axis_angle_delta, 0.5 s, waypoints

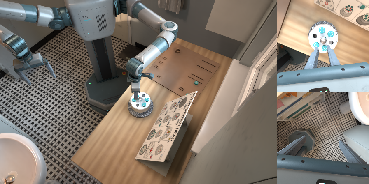R 446 -405 250, 0 0 -100, 0 -100 0, 128. L 679 87 144, 0 0 -100, 95 -31 0, 32. Base. Camera 1245 -96 1088, -52 18 -84, 35 94 -1

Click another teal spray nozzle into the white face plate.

right position: 0.0 0.1 0.1
left position: -0.5 13.2 -0.9; rotation: -0.03 0.02 1.00 7.7; gripper: 3.9
base: 0.0 0.0 -0.1
